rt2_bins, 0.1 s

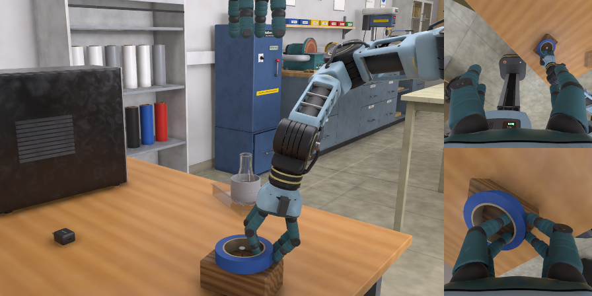R 408 -266 84, 21 -2 -98, -97 8 -21, 20, tips 18 -17 131, 19 19 130, -19 18 131, -19 -18 131. L 469 -83 491, 0 0 -100, 0 -100 0, 112, tips 19 66 131, 19 -66 131, -19 -66 131, -19 66 131. Camera 556 490 480, -8 -97 -25, -100 8 0

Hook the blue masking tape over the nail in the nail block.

0 128 127 137 128 128 128 155 129 125 128 128 130 128 128 132 128 128 125 128 128 128 128 128 128 128 0 128 128 128 128 128 128 128 128 128 128 128 128
